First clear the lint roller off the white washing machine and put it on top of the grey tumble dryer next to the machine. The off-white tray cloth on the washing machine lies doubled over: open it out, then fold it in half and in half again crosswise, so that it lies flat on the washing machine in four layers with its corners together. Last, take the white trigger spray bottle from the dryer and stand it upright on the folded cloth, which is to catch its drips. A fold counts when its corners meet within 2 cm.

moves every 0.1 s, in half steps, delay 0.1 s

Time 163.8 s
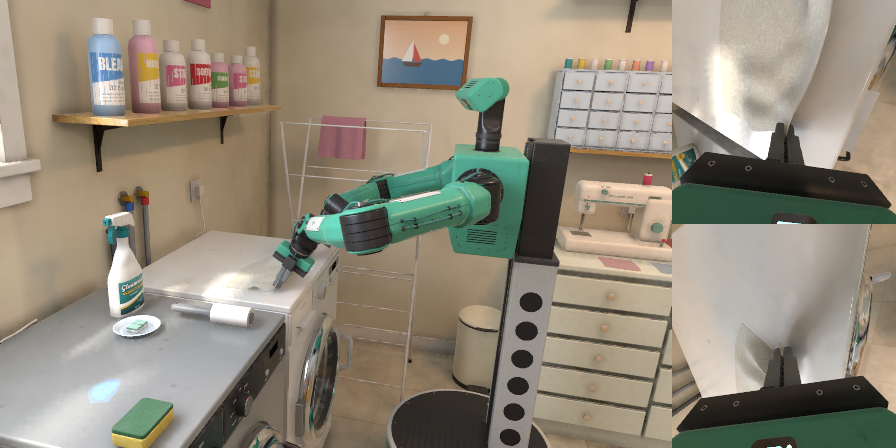C516 R477649665452587512587549490003e548602741 L459648595451586513584550478002e517575503

hold
hold
R502498502
hold
R500496502500500500515 L498500502500500500515
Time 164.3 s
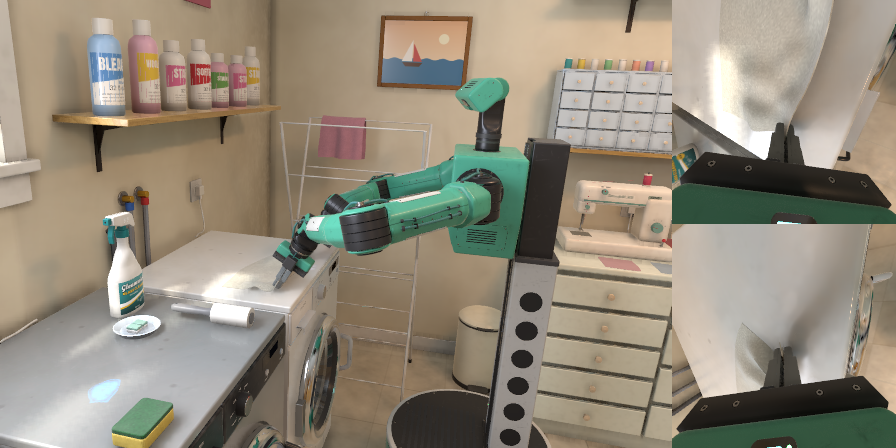C516 R477649665451587512586550490003e548602741 L459648595451586513584550478002e517575503

R494492501 L492496503
R488488501500500500519 L488490503500500500522
R486488504 L488486503
R492490503 L492488505
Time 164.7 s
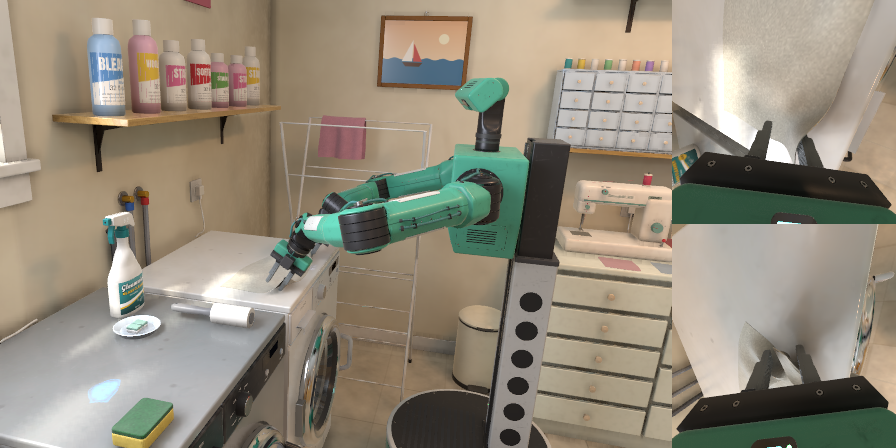C516 R475648665452587512586549491035e548601740 L457647595451586513584550478035e516574504

R502494500 L502494502
R512496497 L512496499
R520496496 L520496496
R532494495 L532492495
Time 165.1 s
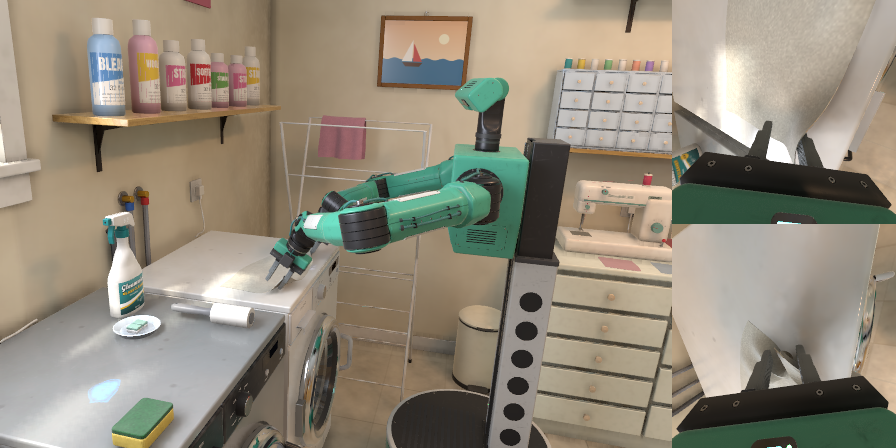C516 R476647665452587512586550491035e547601740 L458646595451586513584550478035e516574504

R547490491e503498506 L547488491
R547478491 L547476491
R526460495 L526460495e507480491
R504444500500500498503 L502444504500500498503
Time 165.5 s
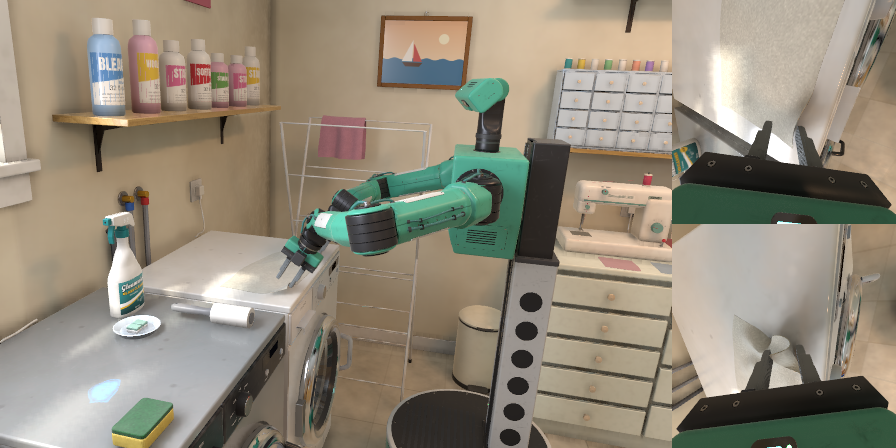C516 R484643663451587512586550491035e548600742 L466642593451586513584550478035e520574500

R486432500499500494500 L489432511499500494500
R474438499496502486506 L478438519496500486505
R461460496493504477500 L467460528493500475500
R451480495491506469506 L460478535490500467507
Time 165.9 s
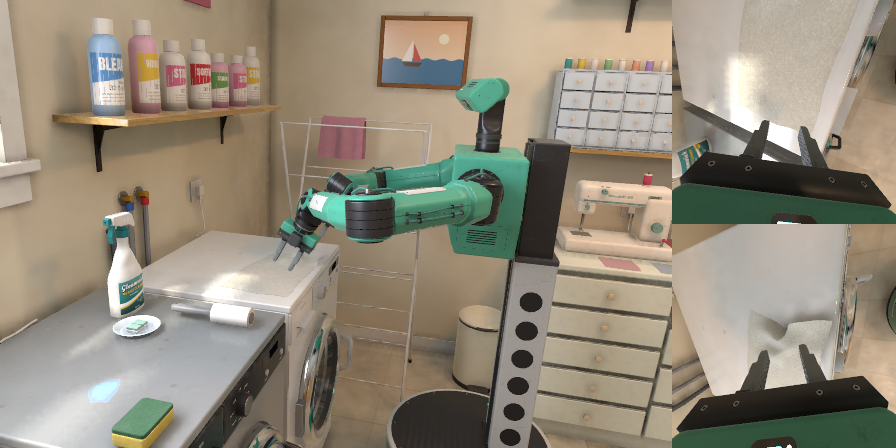C516 R480630663458590511590543489044e545594740 L463630596458590511587544478043e518567501

R443488496488506467500 L454488537490500465500
R443492496490506467507 L454490539492500467507
R445490496490506467500 L456490539492498467500
R451488495491506471504 L460490535493498471504e457496589
